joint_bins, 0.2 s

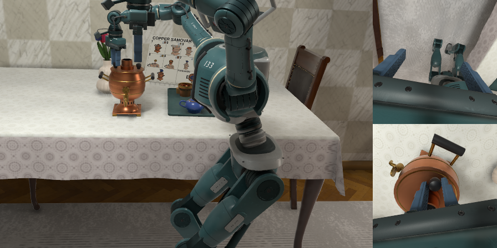R joints -33 128 15 69 -52 81 -42, 468 -524 1026, 0 0 -100, 57 -82 0, 27. L joints -13 144 46 95 145 -101 40, 352 224 1230, 0 0 -100, 0 -100 0, 110. Torso joints 341. Base. Camera 334 1353 1466, -11 -92 -37, -99 9 5

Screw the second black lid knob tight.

128 128 128 128 128 128 128 51 128 128 128 128 128 128 128 255 128 128 128 128
